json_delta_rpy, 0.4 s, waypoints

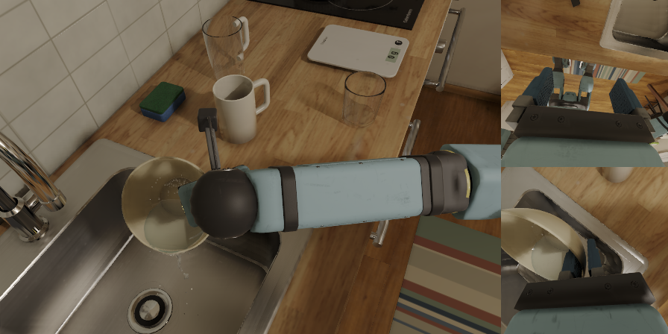R 664 -495 1023, 49 -47 -74, -67 -74 2, 13. L 557 -36 1231, 0 0 -100, 0 -100 0, 94. Camera 433 -235 1486, 33 -54 -77, -89 -45 -7

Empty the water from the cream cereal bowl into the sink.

{"right": {"position": {"x": -1.2, "y": 1.2, "z": 9.3}, "rotation": {"roll": -12.0, "pitch": -5.1, "yaw": 0.9}, "grip": 0.00}, "left": {"position": {"x": -0.4, "y": 0.4, "z": 0.0}}}
